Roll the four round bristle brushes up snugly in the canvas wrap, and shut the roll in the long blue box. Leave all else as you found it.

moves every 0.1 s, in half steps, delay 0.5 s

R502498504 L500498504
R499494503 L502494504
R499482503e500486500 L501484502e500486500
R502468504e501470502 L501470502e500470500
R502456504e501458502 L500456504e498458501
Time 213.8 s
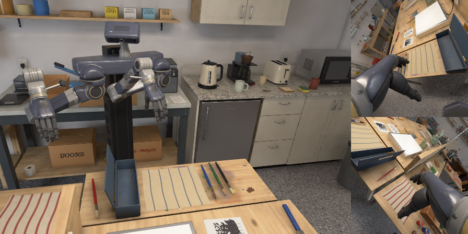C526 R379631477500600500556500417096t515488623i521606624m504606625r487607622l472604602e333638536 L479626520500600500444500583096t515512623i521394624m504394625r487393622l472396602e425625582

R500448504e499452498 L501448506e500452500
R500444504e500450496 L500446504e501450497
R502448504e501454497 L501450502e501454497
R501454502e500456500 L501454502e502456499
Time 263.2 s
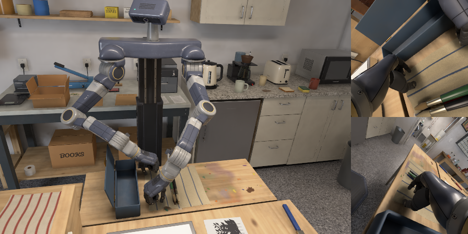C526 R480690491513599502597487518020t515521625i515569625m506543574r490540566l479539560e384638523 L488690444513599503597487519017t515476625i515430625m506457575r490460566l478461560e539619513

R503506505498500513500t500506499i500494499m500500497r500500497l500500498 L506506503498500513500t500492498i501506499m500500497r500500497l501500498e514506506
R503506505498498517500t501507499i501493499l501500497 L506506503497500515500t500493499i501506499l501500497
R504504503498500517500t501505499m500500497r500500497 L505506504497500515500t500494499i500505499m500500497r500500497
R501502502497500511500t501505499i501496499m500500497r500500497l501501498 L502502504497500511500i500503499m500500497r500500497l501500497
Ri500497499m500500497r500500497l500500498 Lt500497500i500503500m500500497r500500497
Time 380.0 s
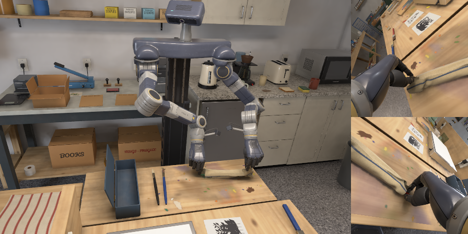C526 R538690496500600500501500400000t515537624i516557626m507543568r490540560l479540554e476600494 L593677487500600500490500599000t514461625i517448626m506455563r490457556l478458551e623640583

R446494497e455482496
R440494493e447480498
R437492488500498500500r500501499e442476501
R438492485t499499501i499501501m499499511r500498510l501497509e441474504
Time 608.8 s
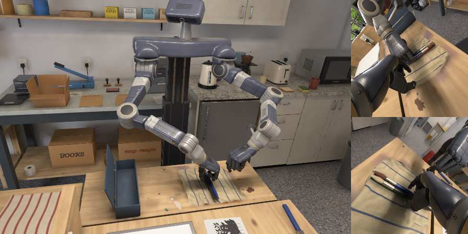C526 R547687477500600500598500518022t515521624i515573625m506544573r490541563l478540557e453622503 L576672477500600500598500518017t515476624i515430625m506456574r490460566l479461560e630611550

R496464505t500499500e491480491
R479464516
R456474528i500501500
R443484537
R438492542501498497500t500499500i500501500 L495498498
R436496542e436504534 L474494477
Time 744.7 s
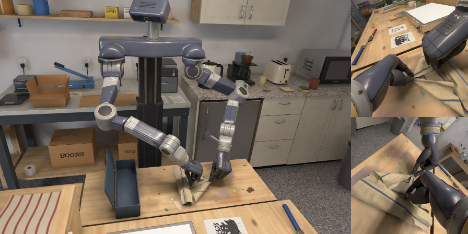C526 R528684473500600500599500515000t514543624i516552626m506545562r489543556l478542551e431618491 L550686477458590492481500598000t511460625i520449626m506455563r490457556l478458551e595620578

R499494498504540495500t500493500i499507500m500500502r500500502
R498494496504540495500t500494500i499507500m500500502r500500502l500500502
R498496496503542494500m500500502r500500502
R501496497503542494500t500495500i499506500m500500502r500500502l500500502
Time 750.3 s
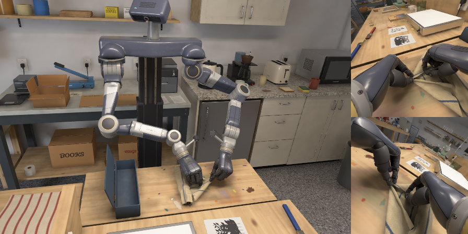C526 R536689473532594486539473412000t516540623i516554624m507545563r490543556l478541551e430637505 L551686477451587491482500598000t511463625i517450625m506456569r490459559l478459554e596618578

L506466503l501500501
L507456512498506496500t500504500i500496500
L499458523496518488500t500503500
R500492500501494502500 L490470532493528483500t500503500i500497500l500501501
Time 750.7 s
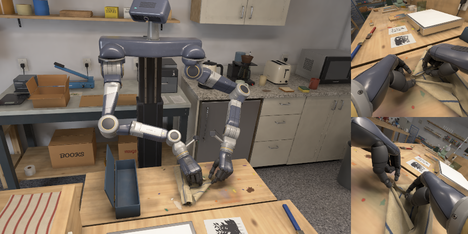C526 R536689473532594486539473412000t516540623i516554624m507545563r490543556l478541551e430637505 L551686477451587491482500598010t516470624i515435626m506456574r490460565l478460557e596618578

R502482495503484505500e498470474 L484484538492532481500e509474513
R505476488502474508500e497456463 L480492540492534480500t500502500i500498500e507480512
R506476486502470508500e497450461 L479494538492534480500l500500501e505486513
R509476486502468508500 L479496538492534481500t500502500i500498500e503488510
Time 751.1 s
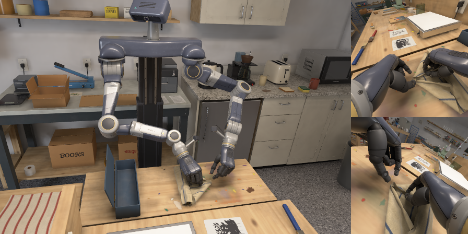C526 R536689473532594486539473412000t516540623i516554624m507545563r490543556l478541551e430637505 L552680479453588491485502599012t515472624i515434625m506456574r490460566l479460558e597615580

R512476485502466508500 L480496540492534481500e504486512
R516478483500464509500 L479494542492534480500t500502500i500498500e503484510
R520480483497464508500 L478494541492534480500e504484512
R523484483497464508500 L485496531493526486500e502488508
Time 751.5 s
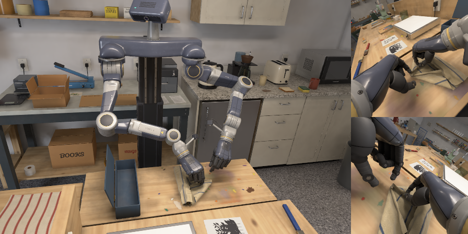C526 R537686471529595493554477419000t516540623i516554624m507545563r490543556l478541551e429630498 L549676488466594496513509599016t515475624i515431625m506456574r490460566l478461559e600608585

R520486483497466506500e537446485 L492498515496512493500e501494502
R520486483497468504500e530478498
R522490486497468504500e531502507
R525492487496468505500
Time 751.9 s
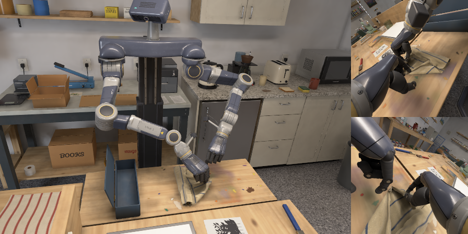C526 R540682467524597499573481434000t516540623i516554624m507545563r490543556l478541551e431619492 L546676496478598497536511593019t515477624i515430625m506456574r490460566l478461560e600606587

R529498491495466503500
R533504494494464501500
R534510496494464501500
R533512498495466498500
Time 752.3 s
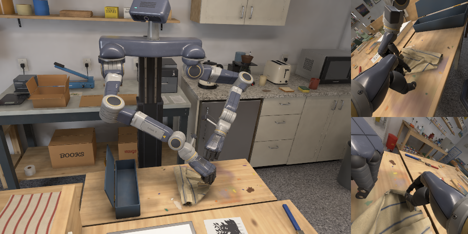C526 R545679463519598502588484455000t516540623i516554624m507545563r490543556l478541551e439607488 L546676498483598496545511589020t515477624i515429625m506456574r490460566l478461560e601604588

R519508501496478497500
R504502503
L495498503
hold
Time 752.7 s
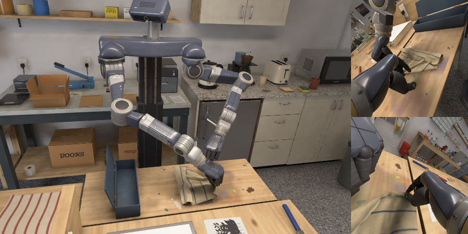C526 R553680460516599503597485482000t516540623i516554624m507545563r490543556l478541551e452614495 L545676498483598496544511589020t515477624i515429625m506456574r490460566l478461560e601604588

hold
hold
hold
hold
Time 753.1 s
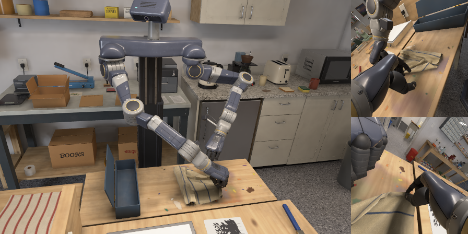C526 R557681460517598504598483492000t516540623i516554624m507545563r490543556l478541551e459615499 L546676498483598496544511589020t515477624i515429625m506456574r490460566l478461560e601604588

L482508482500498500500t501499500i500501500
L467516463500496500500
L461518455502494499500t500495499i500505499m500501499r500500499l501500499
L462518454502494499500t500498500i500502500m500501500r500501500l501500500
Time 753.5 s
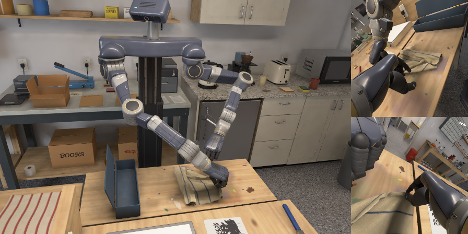C526 R556681460517598503598483492000t516540623i516554624m507545563r490543556l478541551e459615499 L545676498483598496544511589020t515477624i515429625m506456574r490460566l478461560e601604588

L463522461500494500500t500497500i500504500r500500499
L467524468500494500500t500501501i500499501r500500501
L477526478t500497500i500503500r500499500
L488528490t500501500i500499500
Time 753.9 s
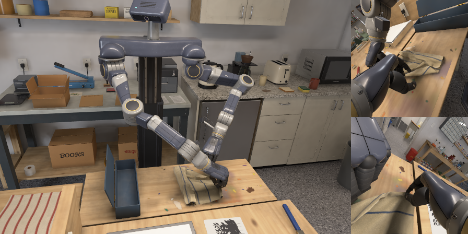C526 R556681460517598503598483492000t516540623i516554624m507545563r490543556l478541551e459615499 L541678493483598497543511590018t515476624i515430625m506456574r490460566l478461560e600606583

L492530497
L494526501
L496516502r500501500
hold
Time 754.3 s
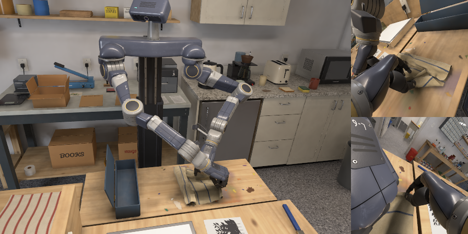C526 R556681460517598503598483492000t516540623i516554624m507545563r490543556l478541551e459615499 L534683485483598497539509592014t515474624i516432626m507457574r490460566l479461560e597614573

hold
Lt500497500i499502500
Lt500496499i500504499
Lt501492499i501509498m500500497r500499498l500500498
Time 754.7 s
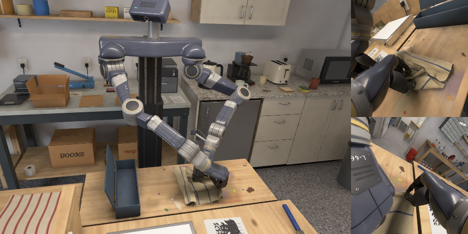C526 R556681460517598503598483492000t516540623i516554624m507545563r490543556l478541551e459615499 L533690484483598497539510592015t515474624i516432625m507457574r490459566l479461560e595619571

Lt501489498i502512497r500500497
Li501509498m500500497l500500497
Lt500494498i500506498m500500497r500500497
Lt500496499i500504499m500500497r500500497l501500498
Lt499508502i499491502m500500504r500500503l500500503
Lt499505502i499494502m500500504l500500503
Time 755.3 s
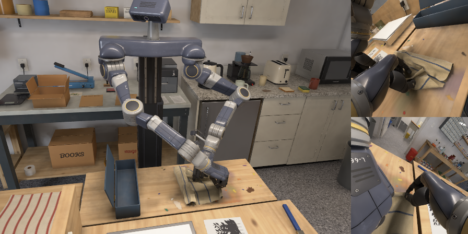C526 R556681460517598503598483492000t516540623i516554624m507545563r490543556l478541551e459615499 L533690484483598497539510592009t515471624i516436625m507457574r490460566l479461559e595619571

Lt500499500i500500501m500499501r499499501l500500501
Lt499500501i499499501m499499501r500499501l500500501
Lt500501501i499496501
Lt500498500i500499500r500500501l500500501
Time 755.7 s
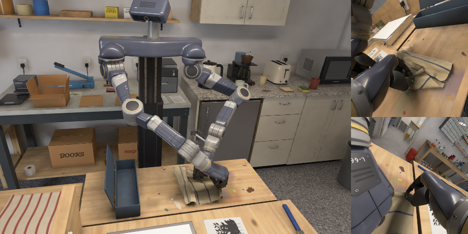C526 R556681460517598503598483492000t516540623i516554624m507545563r490543556l478541551e459615499 L533690484483598497539510592000t516462622i517445623m507457570r491460562l479461556e595619571

Lt500501501i500500501m500500501r500500501
Lt500497499i500503499
Lt501494498i501506498m500500497r500500498l500500498
Lt501489497i502510497r500500497
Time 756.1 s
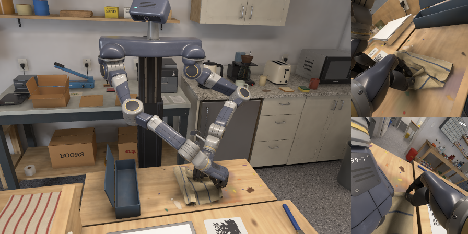C526 R556681460517598503598483492000t516540623i516554624m507545563r490543556l478541551e459615499 L533690484483598497539510592003t515466624i516440625m506456573r490460565l479461559e595619571

Li501508498m500500497l501500497
Lm500500497r500500497
Lt500494498m500500497r500500497l501499498
Lt500493498i501506498m500500497l501500498
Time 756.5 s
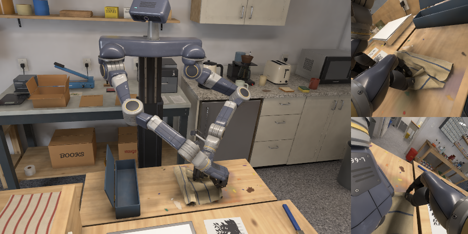C526 R556681460517598503598483492000t516540623i516554624m507545563r490543556l478541551e459615499 L533690484483598497539510592000t515463623i516442624m506456574r490460566l479461559e595619571

Lm500500497r500500497l500500498
Lm500500497l500500498
Lm500500497r500499497l500500498
Li501507498m500500497l500499498
Lm500500497l500499498
Lm500499498r499499498
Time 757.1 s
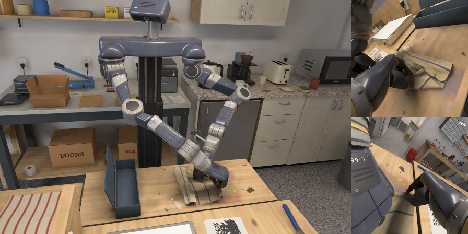C526 R556681460517598503598483492000t516540623i516554624m507545563r490543556l478541551e459615499 L533690484483598497539510592000t516460623i516445624m506456568r490460561l479460555e595619571

Lt500492497l500499499
Li501507497r499499499
Lr500498499
L499488507497510499500
L502476512496522500500
L503470514495528498500
L504472516495528498500
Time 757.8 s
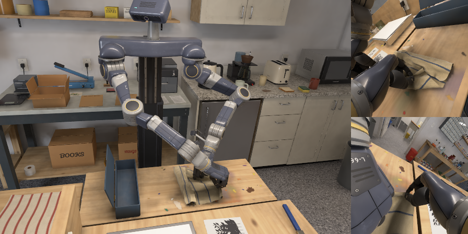C526 R556681460517598503598483492000t516540623i516554624m507545563r490543556l478541551e459615499 L533690484483598497539510592000t516460623i516446624m506455563r490458556l478459551e595619571

L507474521495532498500e507486512
L511476526495534498500e501506524
L515480528495536498500e496520531
L516484530496536500500e494522528
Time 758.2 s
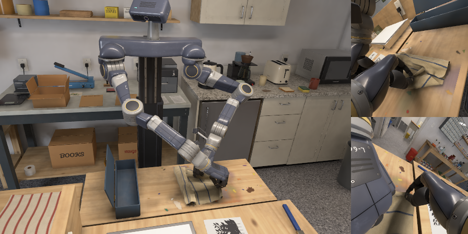C526 R556681460517598503598483492000t516540623i516554624m507545563r490543556l478541551e459615499 L534686486483598496551512585000t516460623i516445624m506455563r490457556l478458551e598611569

L518486529493536499500
L521492527493536499500
L525498525495536498500
L527504522495536498500
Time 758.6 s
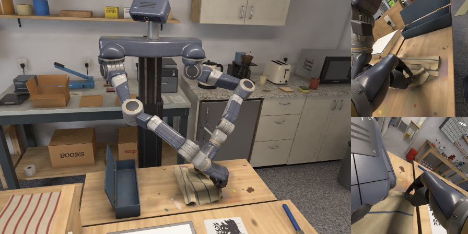C526 R556681460517598503598483492000t516540623i516554624m507545563r490543556l478541551e459615498 L537681490483599497570514570000t516460623i516445624m506455563r490457556l478458551e599610574

L529508516495536498500
L528510515495532498500e500502482
L516506509497520499500
hold
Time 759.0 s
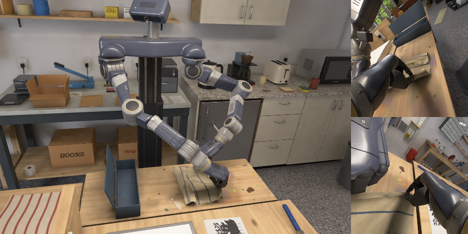C526 R556681460517598503598483492000t516540623i516554624m507545563r490543556l478541551e459615499 L541679496483598496584517551000t516460623i516445624m506455563r490457556l478458551e598613578

hold
hold
hold
R481476499500496500500 L482478500502500495500
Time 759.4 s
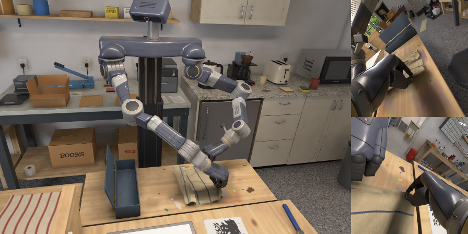C526 R556681460517598503598483492000t516540623i516554624m507545563r490543556l478541551e459615498 L547681499482598496595518527000t516459623i516445624m506455563r490457556l478458551e597615577

R464454496497492499500 L464456496502502490500
R453446493497492499500 L453448493501502488500
R451450492499492498500e448480473 L451452492502502490500e510458463
R449456493499490498500 L449456493502502490500
R447460494499490498500 L447462494502502490500
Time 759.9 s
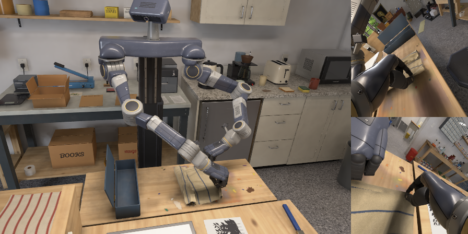C526 R556681460517598503598483492000t516540623i516554624m507545563r490543556l478541551e459615498 L547681499482598497595518527000t516459623i516445624m506455563r490457556l478458551e597615576

R444466493500492500500 L443468491502502490500
R440472489500492500500 L438474490502500490500e493466440
R435480489499492498500 L435482492502500490500e488466434
R434486490499492498500 L435488492502502490500e482470432
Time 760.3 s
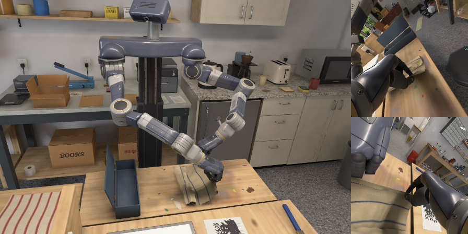C526 R548671459517598503598483498000t516540623i516554624m507545563r490543556l478541551e447612492 L539671497490599498596510526000t516459623i516445624m506455563r490457556l478458551e600607571

R434496490500490500500 L434496490502502490500
R436502491499490498500e460506501 L435504489502502490500
R437512492499492498500e461508503 L436512491502502490500
R438520490499492498500 L439520491502502490500
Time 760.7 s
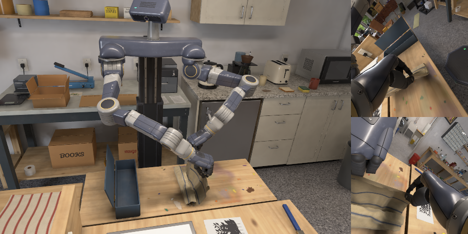C526 R537665456518598503598482504000t516540623i516554624m507545563r490543556l478541551e435611489 L528665495498600500597502525000t516459623i516445624m506455563r490457556l478458551e599599560

R443528490499492498500 L442528492502502487500
R446534492500492500500 L446534492502502487500i501507498e448500435
R454538495500494500500 L453538493501502488500e451502445
R464540496 L463542495501502488500e450508452
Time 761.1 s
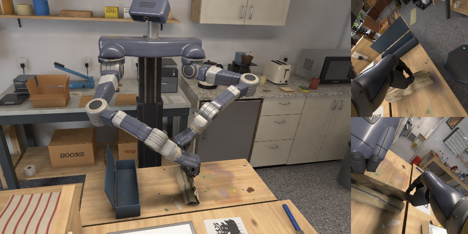C526 R523663454519598503598481511000t516540623i516554624m507545563r490543556l478541551e424612489 L514664493506600501597494523000t516460623i516445624m506455563r490457556l478458551e594594544

R474538498500498500500 L472540499502502490500
R481536499 L481538499502502490500
R489536501 L487536500502502490500
R491536500 L489536501502502490500
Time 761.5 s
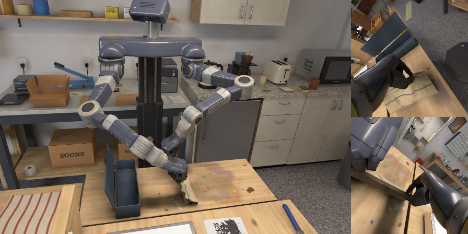C526 R511669452519598504597480517000t516540623i516554624m507545563r490543556l478541551e417616491 L502670490515599503597485521000t516460623i516445624m506455563r490457556l478458551e584592529

R494536501499500498500 L492536502503502492500
R496534502 L496534502503502492500e474510484
R499520503 L497522504
L498506501499500498500
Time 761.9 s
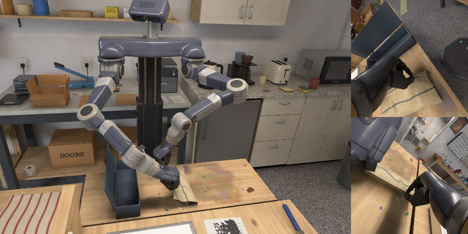C526 R504679450520598504596480518000t516540623i516554624m507545563r490543556l478541551e416621494 L495680489524597505595476519000t516460623i516446624m506455563r490457556l478458551e572595520

hold
R499498503
hold
hold
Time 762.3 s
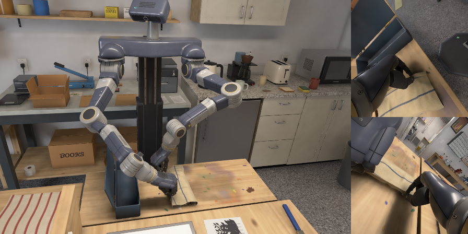C526 R503686450520598504596479518000t516540623i516554624m507545563r490543556l478541551e417624495 L494687489530595506594470518000t516460623i516446624m506455563r490457556l478458551e568597517

R498502501 L497502504
R498506501 L496506502
R496504502t500505499i501495499m500500502r500499502l500499501 L495504503t500495499i500504499m500500502r500502502l500500501
R492500502t499497500i499503500m500499507r500498505l501498505 L494500501t500503500i500497500m500501507r500501505l501502506
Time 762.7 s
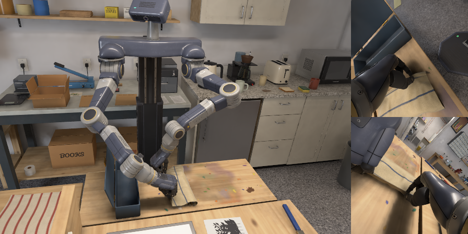C526 R503687450520598504596479518000t516540623i516554624m507545563r490543556l478541551e418624495 L494688489530595506593469518000t516460623i516446624m506455563r490457556l478458551e567597516

R491498500t499493501i499506501m499500507r500498505l501497506 L491498500t500507501i499494501m500502509r500503510l501502505
R491498500t499491501i499508501m499499505r500499504l501499507 L491500500t500509501i499492501m500501505l500501503
R492498502t500491501i499509501m500500502 L494500501t500509501i499492501m500500502r500501505l500500502
R492492502i499505500m500500502r500500502 L494494501m500500502
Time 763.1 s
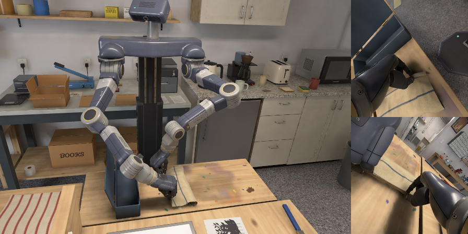C526 R503688450520598504596479518000t516540623i516554624m507545563r490543556l478541551e418625495 L494688489530595506593469518000t515460623i516446624m506455563r490457556l478458551e567598516

R495470503m500500502r500500502e488484490 L494474501t500505500i500495500m500500503
R495444503t500499500m500500502r500500502e477474487 L500458500499500503500t500504500l500500502
R488430504m500500502r500500502e472472490 L515454494497500508500t500505500i500495500
R479424507t500502500i500499500m500500502r500499502e465474494 L533460489497500515500t500504500i499496500m500500501
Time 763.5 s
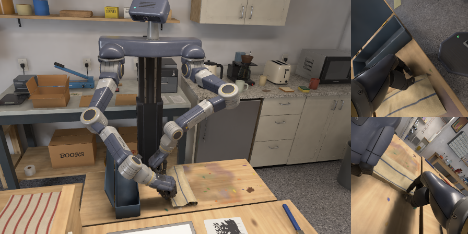C526 R501688450521598504596479518004t515533624i516560625m506544570r490541562l479539558e417625496 L492689488530595506593469518004t515467624i516439625m506456571r490460565l478460556e565598516

R461416507t500501500e449470498 L549470481496500522500t500505500i499495500
R444410509e437466501 L559480478496500527500t500504500i500496500l501501501
R434408512t500505499i501495499l500500499e434464508 L561482475494500528500t500504500i500496500
R429408515t499500500i500499500l500499500e439466512 L561486475495500525500t500504500i500496500
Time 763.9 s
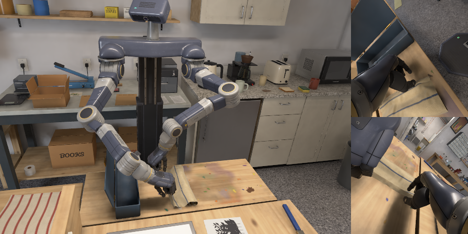C526 R500680450521598504596479518010t515529624i515564625m506544572r490541564l479539559e411621494 L492683488529596506594471518013t515473624i516434625m506456574r490460566l478460558e568595517

R423414516501500502500t500504499i500496499l500500499e440466516 L556496473496500518500
R415424515500500504500t500498500i500502500l500500501e442466519 L552504470497500511500t500503500i500497500
R405436514501498506500t500503499i500497499l501500500e444466523 L548510470
R399448515499498507500t501506498i501494498m500500497r500500497l501501498e443472530 L540512472i500499500
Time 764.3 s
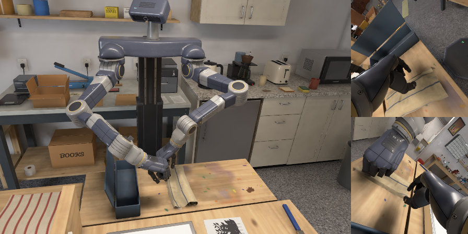C526 R492664451520598503596479518008t515530624i515563625m506544574r490540566l479539559e402616494 L500677484515599503597485518020t515477624i515429625m506456574r490460566l478460559e579598526

R395460515498498510500t501510497i501491497e447474532 L523508483
R393466516498498510500t501508498i501493498m500500497r500500497l501500497e451474535 L507502496
R393472516500498509500m500500497r500500497l500500498e457478534
R400486512500498509500m500500497r500500497l500500498e463482533
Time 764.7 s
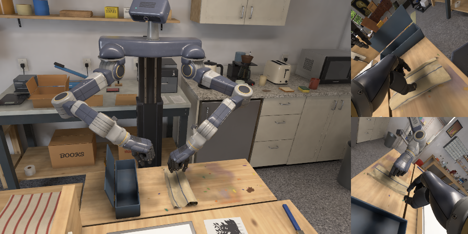C526 R475646454519598503596481518004t515533624i516560625m506544574r490540566l478539559e387608498 L512676477500600500598500519025t515481624i515425625m506456574r490460566l479461560e586606537

R415508502t499492503i499508503m500500502r500500502l500500503
R436522495m500500502l500500503
R466518495m500501503
Rm500500502r500500502l500500502
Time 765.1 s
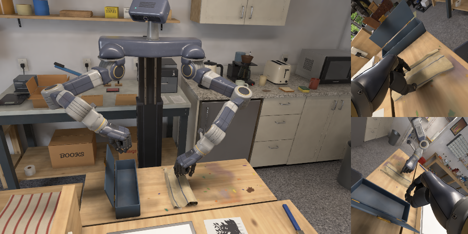C526 R452636456513599502597487519000t516540621i517553622m506544571r490540563l479540557e374602506 L518678473500600500598500519027t515482624i515424625m506456574r490460566l479461560e586607537

Rr500500502
hold
Rm500499501
hold
